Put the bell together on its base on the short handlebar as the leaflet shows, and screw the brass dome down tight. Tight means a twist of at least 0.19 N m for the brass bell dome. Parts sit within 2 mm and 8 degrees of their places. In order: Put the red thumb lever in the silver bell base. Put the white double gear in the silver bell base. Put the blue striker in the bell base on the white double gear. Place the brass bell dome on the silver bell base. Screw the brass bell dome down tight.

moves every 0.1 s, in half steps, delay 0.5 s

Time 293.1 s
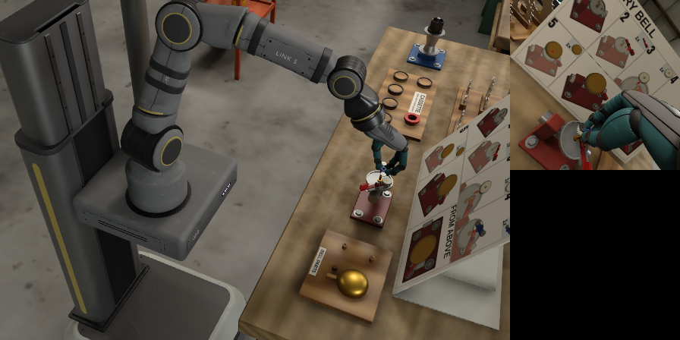C544 R574682450500600500592500462004t513530605i518546606m503549605e474623477

R500502500
R501504497
R501506497
R499512498
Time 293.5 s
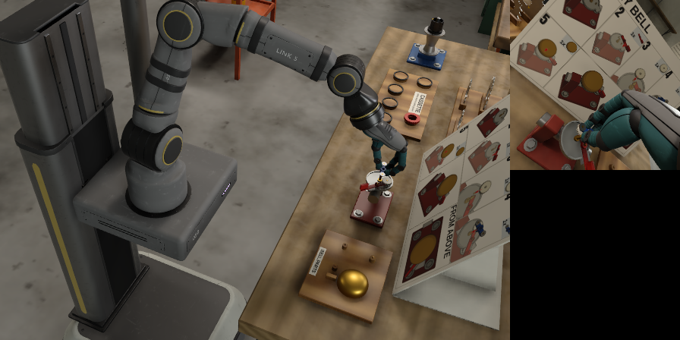C544 R574683450502600499588498453004t513530605i518546606m503549605e474624480

R500516500
R500520500
R499520498
R499514498
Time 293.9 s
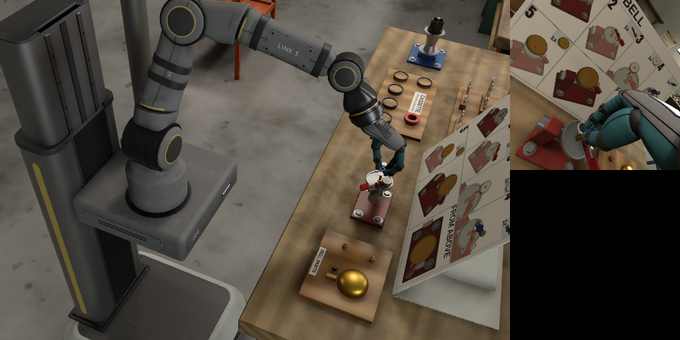C544 R574683451502600497583496444004t513530605i518546606m503549605e475625484

hold
hold
hold
Rt501506498i499496498m500497499
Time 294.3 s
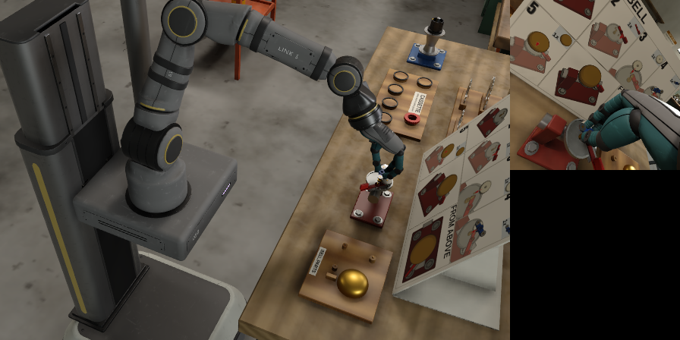C544 R574686451502600497583496445004t513531605i518546606m503549605e475626485

R501498497t500502500i500499500m500499500
Rt500499500i500501500m500501500
Rt500499500i500501500m500501500
R499498498t500498500i500502500m500502500
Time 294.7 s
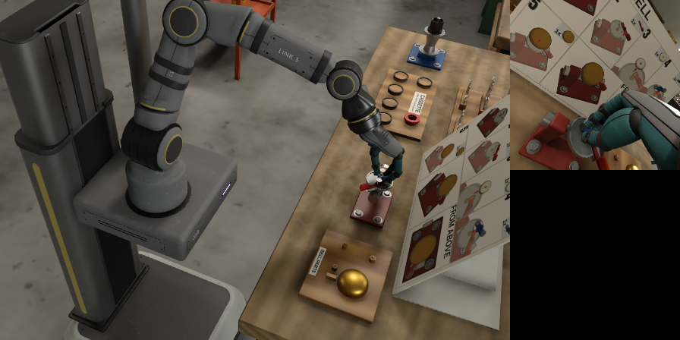C544 R574688451502600497583496445004t512531605i518546606m503549605e476626485

R499492498t500498500i500503500m500503500
R496472490502492499500t500495500i500507500m500506500
R493456474501482502500t500491500i500511500m500509500
R481460436501468502500m500506500
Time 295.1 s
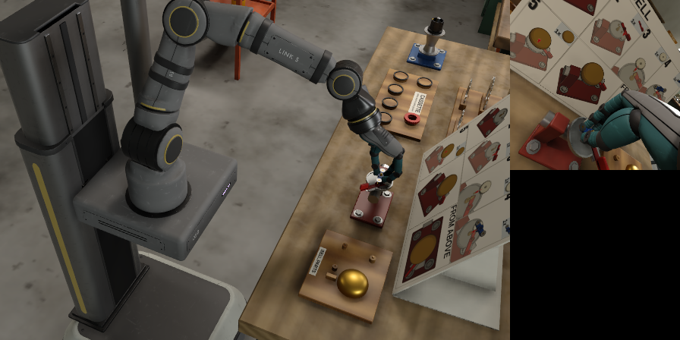C544 R574687451502600497583496445006t512529605i518547606m503550606e476626485

R469478399502458503500t500495499i500505499
R459498375502452503500
R456510367501448502500m500499500
R457522368501448502500
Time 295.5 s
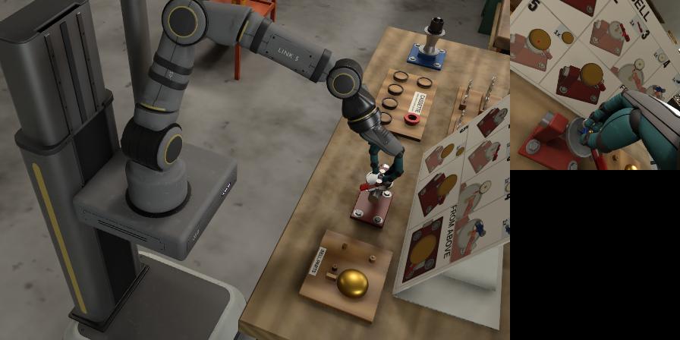C544 R574686450502600497584496445012t512527605i518550606m503554606e475625484

R460532369501446502500
R462542372501446502500
R463548377500448500500
R466546394502454499500
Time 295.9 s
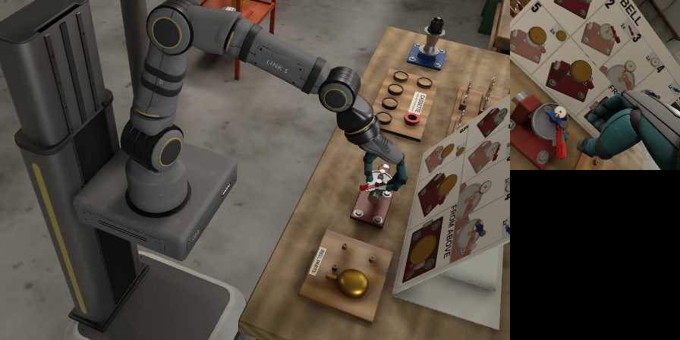C544 R569681436501600499594499466026t512520604i518559605m503560606e471621470

R472538414502464499500e561538447
R482524445502478499500
hold
hold
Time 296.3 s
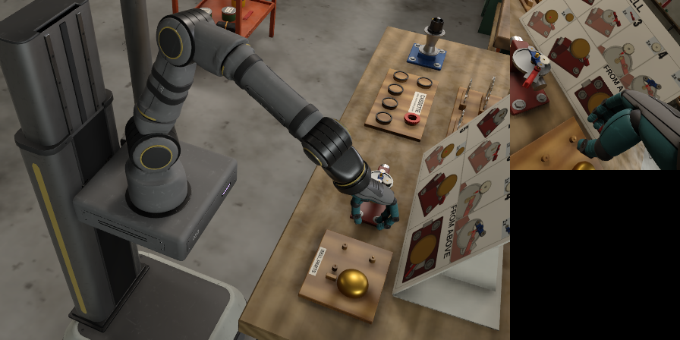C544 R562686414499600500600501497026t512519604i518559605m503559606e479623462

hold
R500510500t500497500i500503500m500504499
R500520500498500501500t500491500i500509500m500509499
R498528501t500486500i500514500m500514500
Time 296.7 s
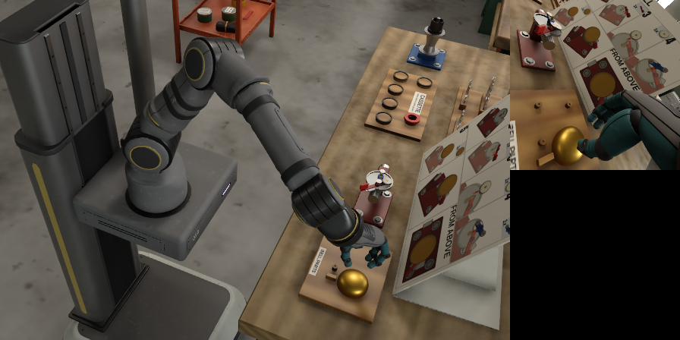C544 R557693398500600501598500520026t512519604i518559605m503559606e490630453

R498530501t500483500i500517500m500517500
R498530501t500485500i500515500m500515500
R500530500
R500528500
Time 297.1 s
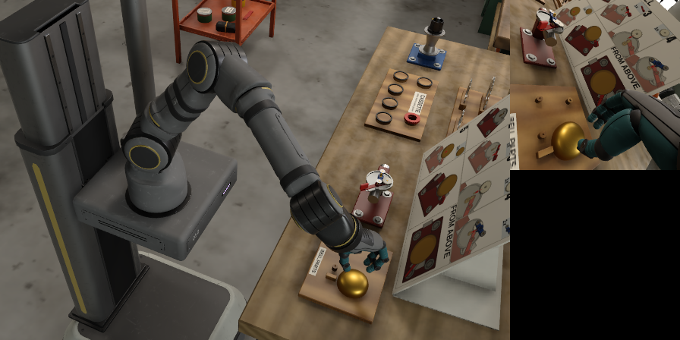C544 R556694397500600501598500521027t512519604i518559605m503559605e490630452

R499526498
R499524498
R500522500
R500514500
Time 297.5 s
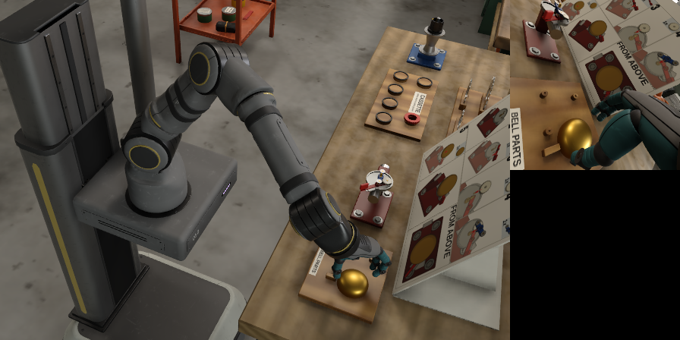C544 R556699398500600500598500522062t512502604i518578605m503577605e491631452

hold
hold
hold
R502502499t501507500i500494500m500494500
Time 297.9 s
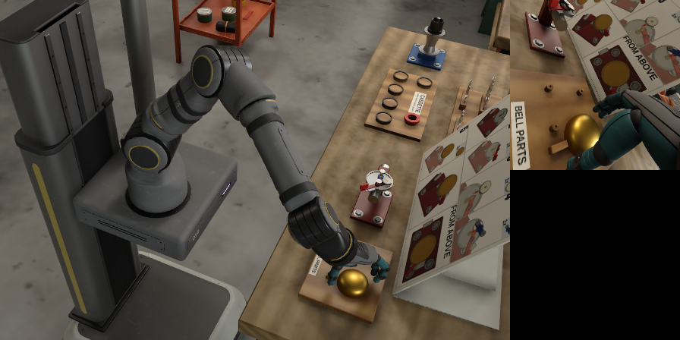C544 R556704397500600500598500522071t512497604i518582605m503581605e492632452

Rt501512500i500488500m500488500
Rt500513500i500488500m500487500
Rt500502500i500499500m500499500
Rt500506500i499498500m500501500
Rt500512500i499494500m500499500
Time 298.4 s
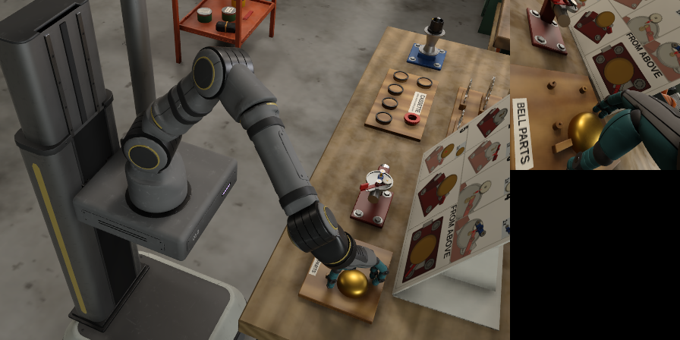C544 R556706398500600500598500522071t512497604i518581605m503581605e493632451

Rt501515499i499491500m500496500
R500496500t501513499i500491500m500495500
R500468504500502500500t501514499i500489500m500494500
R504438514
R515420547500504500500
R526422583500504500500
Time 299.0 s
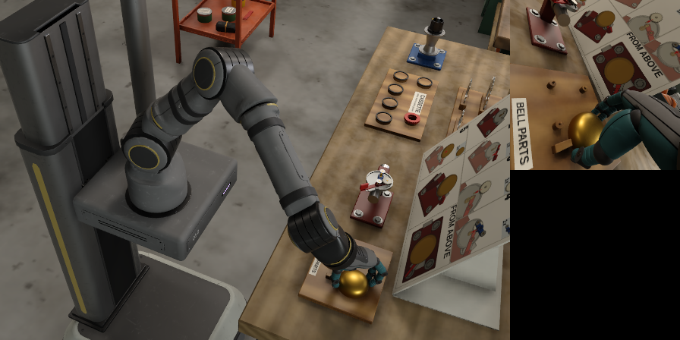C544 R556706397500600500598500522052t513508605i518573605m503573605e493632451

R536428610500506500500
R538432620e445470548
R540440624502506499500e450478541
R541450625
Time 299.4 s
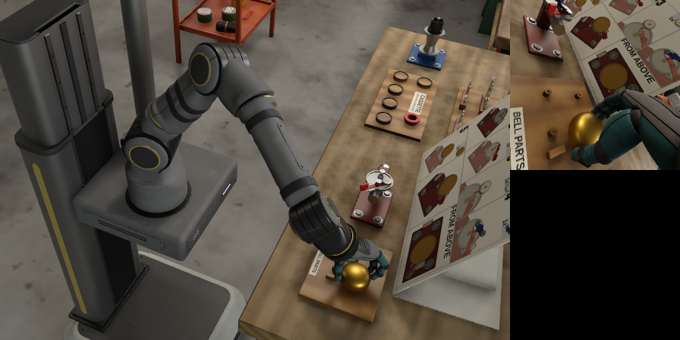C544 R557700399500600500598500521051t513508605i518572606m503572606e491631452

R541468630502506499500
R540484628
R537498616500504500500
R530502592
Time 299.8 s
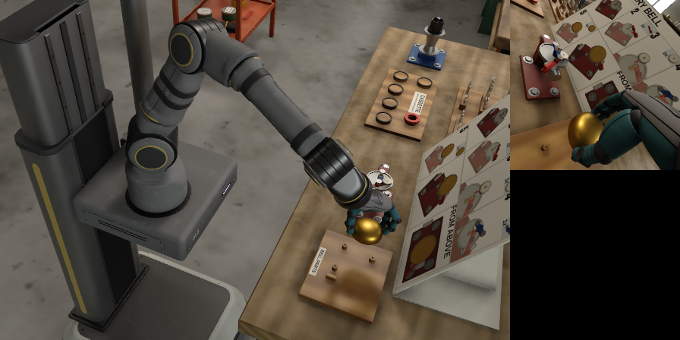C544 R563687418500600499598500518051t513508605i518572606m503572606e482625460

R519504557500502500500
R509502525
hold
R500498500502500499500
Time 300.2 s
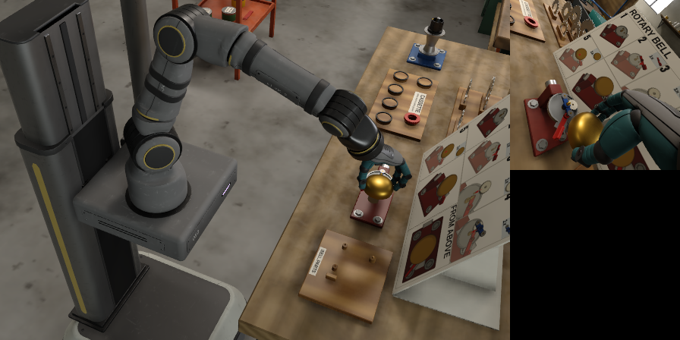C544 R570682440500600500599500514051t513508605i518572606m503572606e475622466

hold
R499500498
R498506497
R498512497
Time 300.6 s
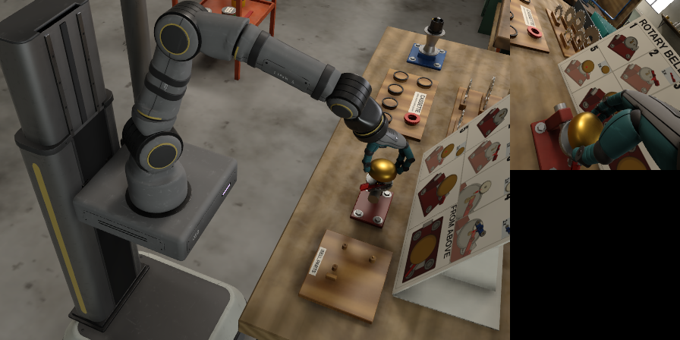C544 R574683450500600500599500513051t513508605i518572606m503572606e475622468

R498514497
R499514498
R501510497
R502510499
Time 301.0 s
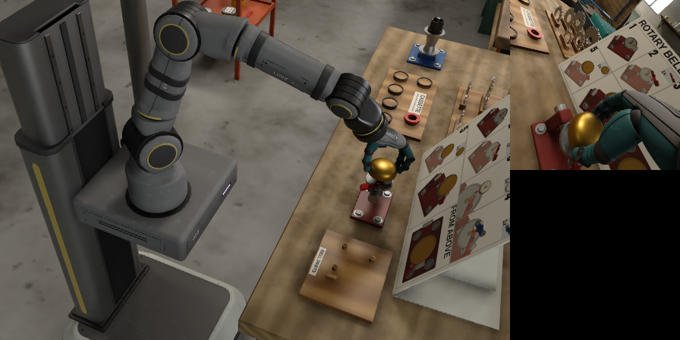C544 R573683450500600500599500513051t513508605i518572606m503572606e475622468

R502510499
R500510500
R499506498
hold
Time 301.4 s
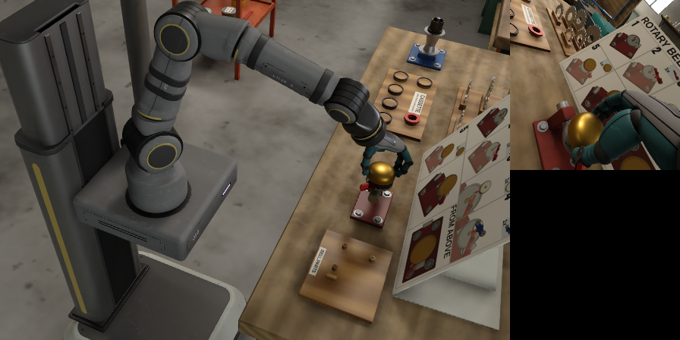C544 R573685450500600500599500513051t513508605i518572606m503572606e475622468

hold
R499500498499540503500
R499500498499578503500e485498536
R500502500500610500500
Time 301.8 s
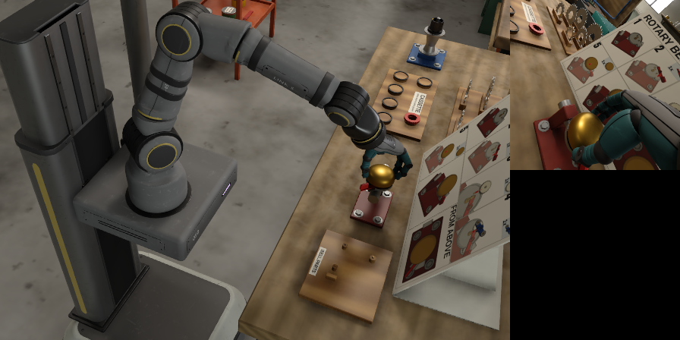C544 R573687450500600500599500513051t513508605i518572606m503572606e476622468

R502500499499620498500
R502498499499626498500e539552634
R501498497497628499500
R501498497497628499500
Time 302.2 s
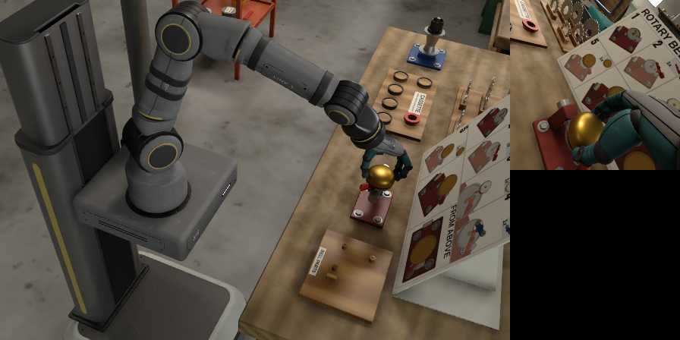C544 R573687450499600500600501502051t513508605i518572606m503573606e475622469

R501498497497628499500
R501498497500628500500
R501500497500624500500
R499500498498592501500
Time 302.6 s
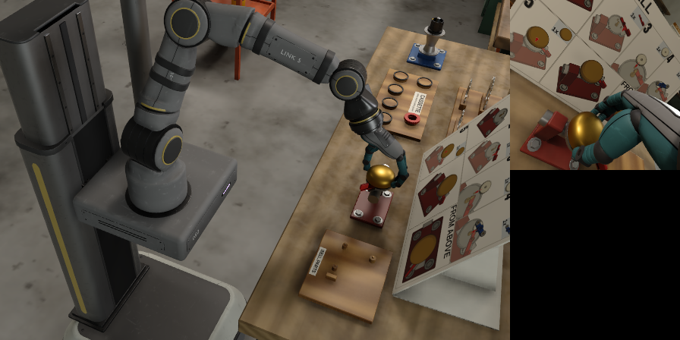C544 R574687450499600501576501436051t513508605i519572606m503573606e477626483

R499500498498550501500
hold
hold
hold
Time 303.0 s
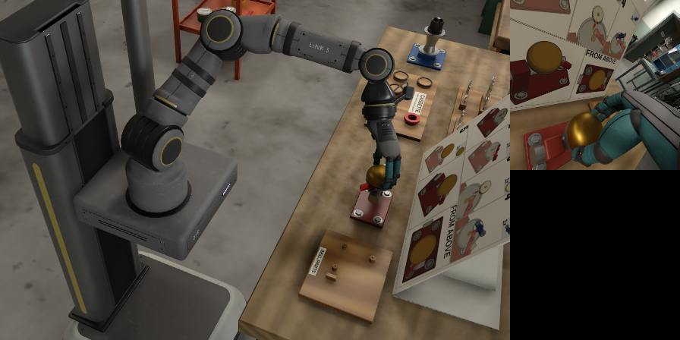C544 R574687450500600501509501400051t513508605i519572606m503572606e491642499

R499494498t501508499i499494499m501497499
R499490498500492500500t500501500i500499500m500499500
R499480498500452500500t500499500i500501500m500501500
R497472499502404499500t500499500i500502500m500502500
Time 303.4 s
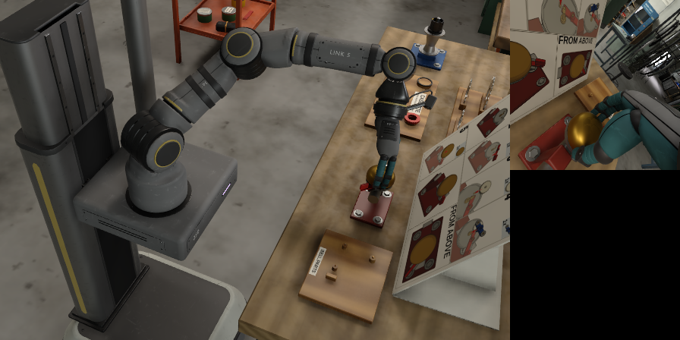C544 R574687450500600500478500402051t513508605i519572606m503572606e502650496

R496470500500370500500t500498500i500502500m500503500e388404499
R496474498500358500500t500495500i500503500m500504500e386396461
R497484499500356500500e396398414
R498494497500358500500i499501500m500501500
R499500498500364500500i499501500
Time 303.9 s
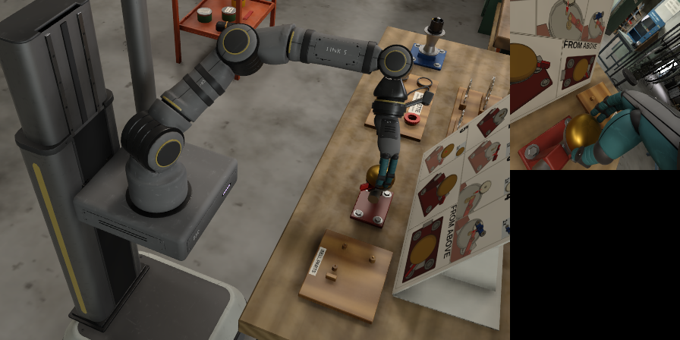C544 R574685450500600500493500400053t513507605i519573606m503573606e500648497

R499498498502372499500
R499494498501378497500
R499494498501378497500
R499496498502374499500
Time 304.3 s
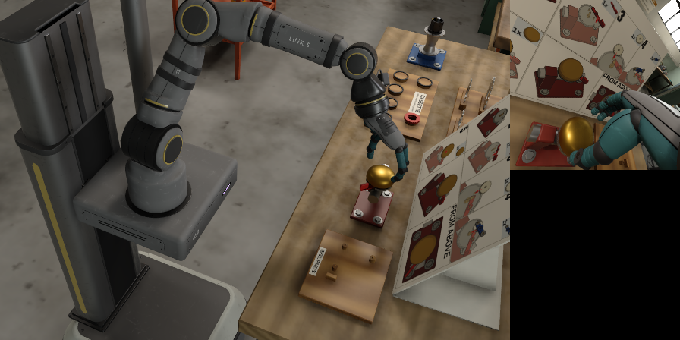C544 R573681450499600501570501429060t513503605i518576606m503577606e481631492

R502496499503366498500
R503498498504358500500
R503498498504356500500e622568461
R500502496504372500500
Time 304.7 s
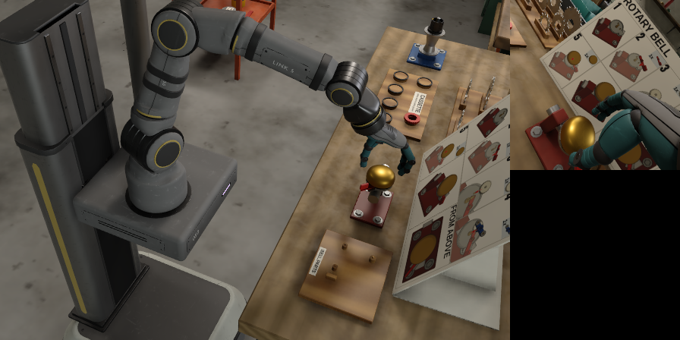C544 R573681450498600499600502498061t513502605i518576606m503576606e473622471

R498502497506418501500
hold
R497500499503490501500
hold
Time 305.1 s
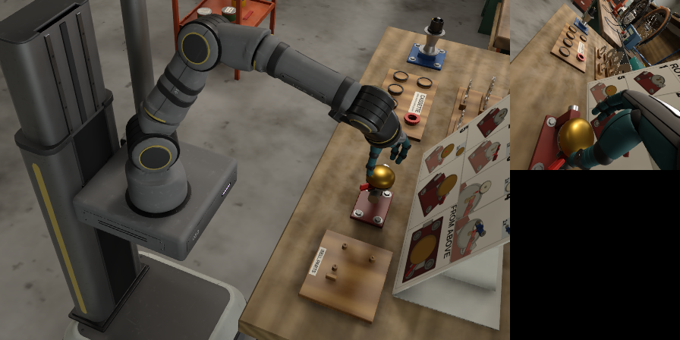C544 R573681450499600498570502571061t513502605i518576606m503576606e485626466

R499500498
hold
R501506497t500504500i500497500m500496500
R500520500t500509500i500492500m500490500
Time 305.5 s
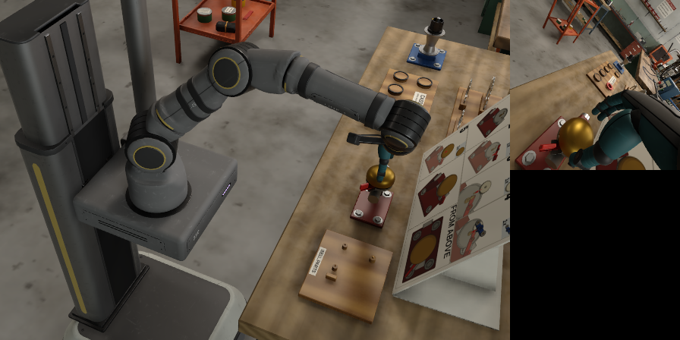C544 R573681450500600500531500595061t513502605i518576606m503576606e499636460

R500530500500518500500t500502500i500501500m500499500
R500524500498564501500t500513499i500493500m500496499
R500510500498610501500t500502500i500498500m500496500
R498500501500636500500t500499500e392434546
R497500499500642500500t501506500m500498500
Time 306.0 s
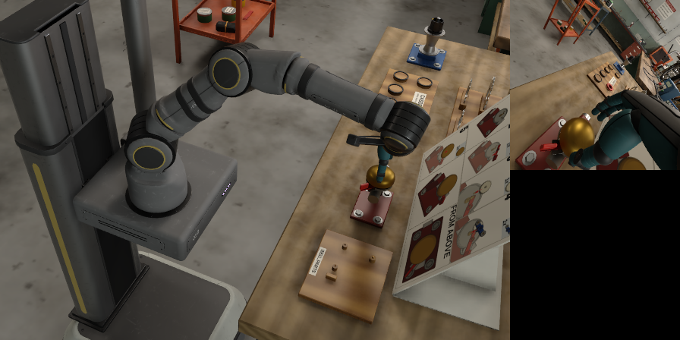C544 R573681449500600500530500595058t513504605i517575606m503574606e499636460

R498500497499636498500t502508499m501500499
R500500496499630498500i500498499m500498499
R501502497499624498500m500496499e457490544
R502502499499624498500t500503500i499495500
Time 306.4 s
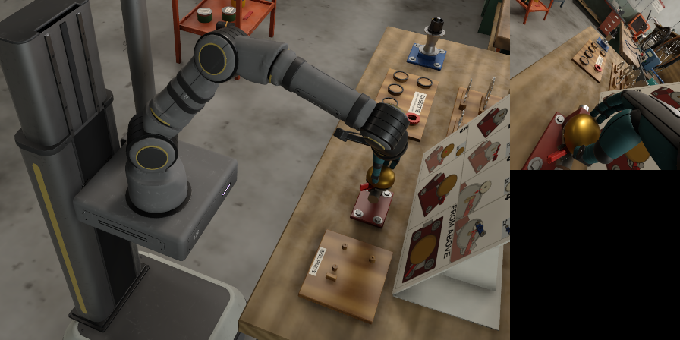C544 R574685450499600499566501575048t512509605i518571606m503569606e493630464

R502500499499628498500t499503500
R503498498497636499500e550570651
R502498496497644499500
R501498497497648499500t499506500i500496500m500496500
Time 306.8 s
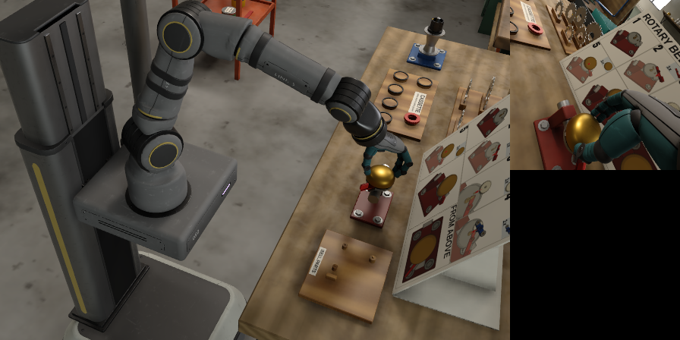C544 R573685450498600500600502503046t514513604i518572605m503572605e476623470

R502500499497648499500m500497500
R502502499497648499500t502507500i500497500m500496500
R502496499497622502500t502507499i500497499m500497500
R501482497499574503500i500496499m500496500
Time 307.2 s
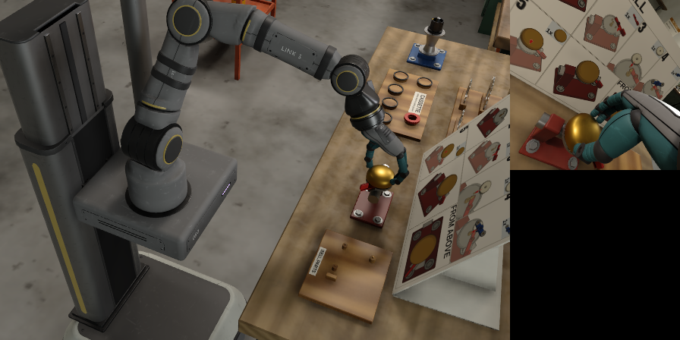C544 R574685450499600502573502432045t514512604i518571606m503570605e477627487

R499476498499504503500t501505499
R499478498501434502500t500494501i500501501m500501501e445460525
R497488499500384500500
R497496499500362500500m500502500
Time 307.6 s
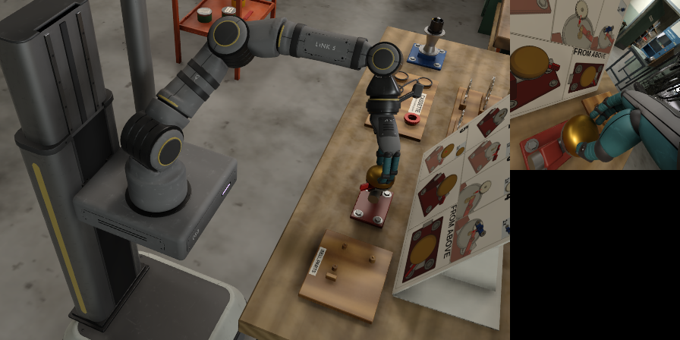C544 R574684450501600501493501400038t512516604i518567605m503567605e495646499

R496500500500354500500
R497504499498352501500
R497506499500354500500
R499504498500362500500
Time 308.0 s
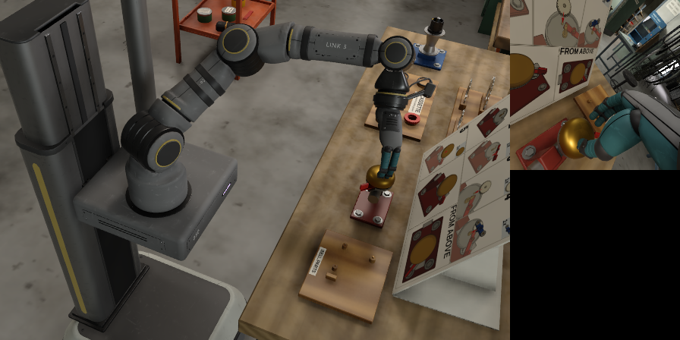C544 R574681450500600501496501400034t513518604i518565605m503564605e500648496

R499498498501368497500
R499492498501370497500
R499492498501370497500
R501494497502364496500
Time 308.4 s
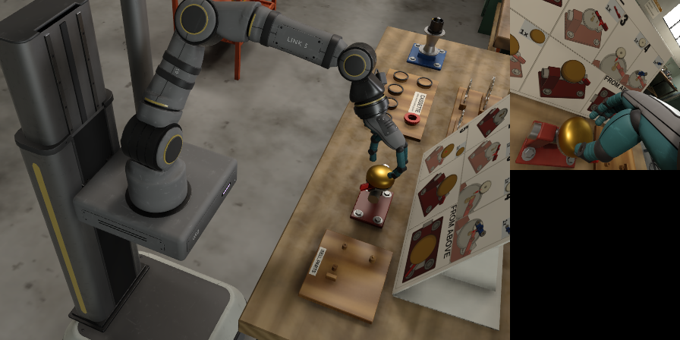C544 R573681450499600501574501433039t512513605i518566606m503565605e480631492

R503496498503358498500e603544476
R503496498504354500500
R502502496504356500500
R500516496504396500500
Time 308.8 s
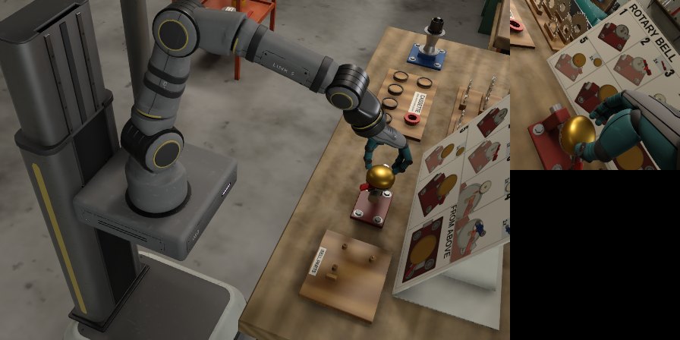C544 R573681450498600499600502506039t512513605i518566606m503565605e474622471

R497530495504450500500
R497528499503526501500
R498516501500588500500e435450539
R500506500500628500500
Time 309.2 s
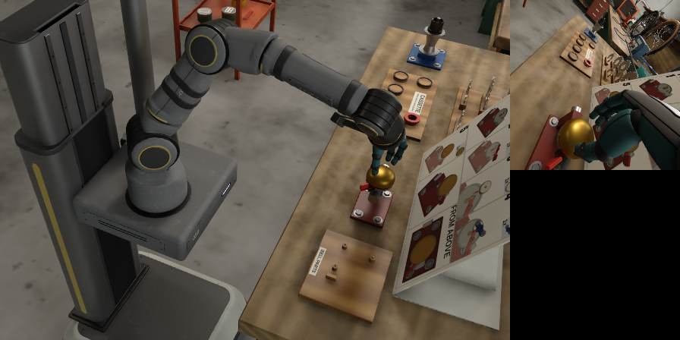C544 R573681450499600498561502579039t512513605i518566606m503565605e489628466

R499506498500644500500
R498506497502642499500i500499499
R498506497502636499500t502502499
R499506498500632500500e448488545
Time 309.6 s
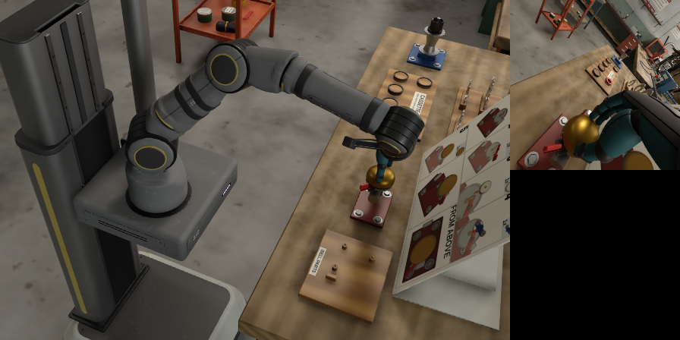C544 R573684450500600500543500590041t512512605i518566606m503567605e498635462

R502508499500630500500t502501500i500497500m500496501
R502506499500632500500m500495501
R501504497500636500500m500495501e546572656
R499502498498644501500i499497500m500495501
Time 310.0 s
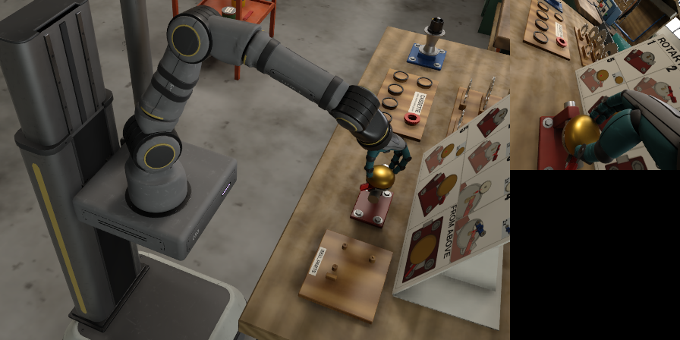C544 R573685450499600500596501529043t512512605i518567605m503568605e481624469

R500502500498648501500t500502500
R500504500498650501500i499497500
R502504499498648501500t499503500i500497500m500495500
R499500498498630501500
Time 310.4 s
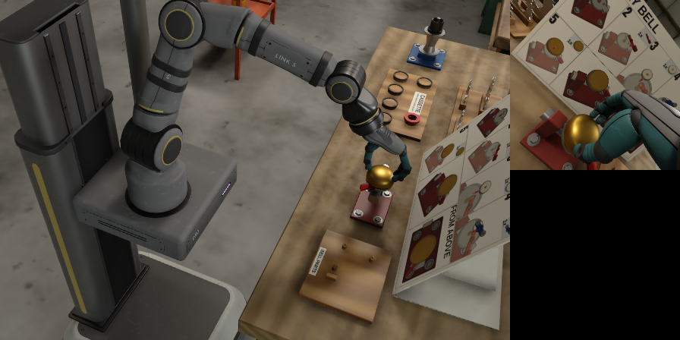C544 R574685450500600501588501452042t514512604i518567605m504568605e475624480

R499486498498584501500m500495499
R497474499500522500500t499502500
R498476501500448500500i500501500
R497486499502394499500t500499500m500502500
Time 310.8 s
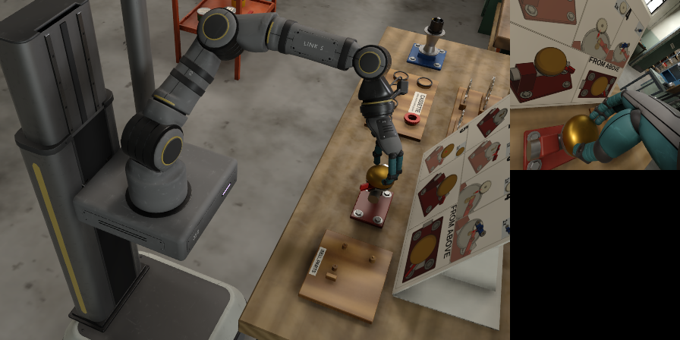C544 R574684450500600501519501402041t514512605i517566605m504567606e490642501

R497496499500364500500i500502500m500503500e385410523
R497500499500354500500m500503500
R499502498498352501500t500499500m500502500
R499504498500354500500
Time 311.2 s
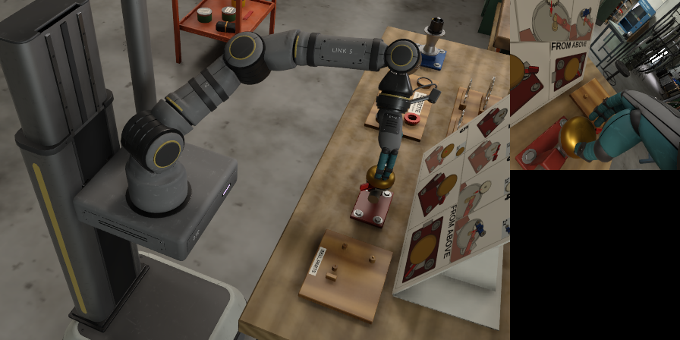C544 R574682450500600500478500403036t513514605i518564605m504562605e503652495

R499504498500358500500
R499500498501362497500
R499494498501366497500
R498490497502370496500
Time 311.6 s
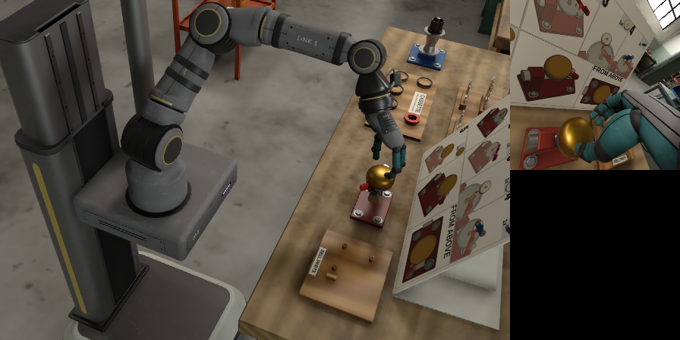C544 R574681450500600501554501416039t513513605i518565605m504565605e486638499

R501492497502366496500
R502496496503358498500e600540475
R503498498503352498500
R502502496504354500500
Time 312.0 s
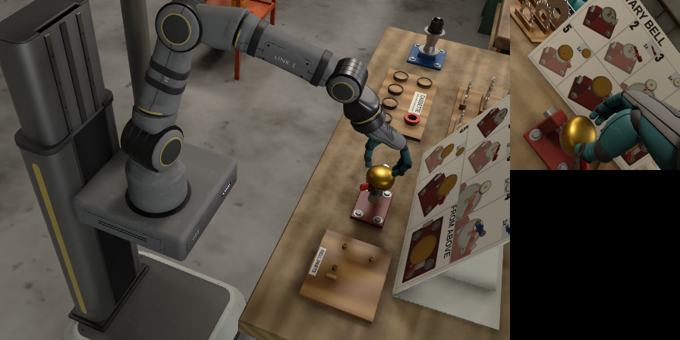C544 R573682450498600500599502485040t513513605i518566605m504566605e474623476

R500514496504392500500
R499530494
R499528498503520501500
R500518500502584499500e438454537
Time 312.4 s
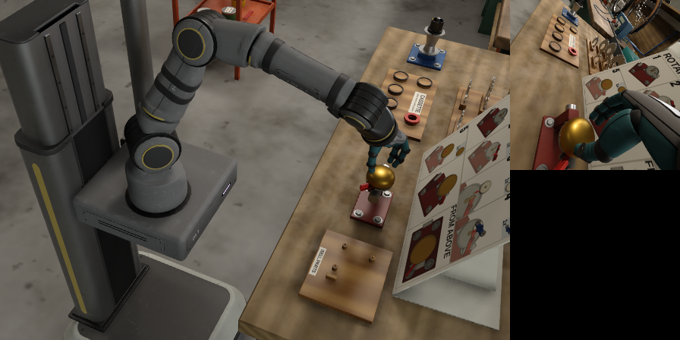C544 R573681450499600498579502562040t513513605i518566605m504566605e483625468

R497506499500628500500e402436550
R496506498500644500500
R498506497500642500500
R498506497500636500500t502502500
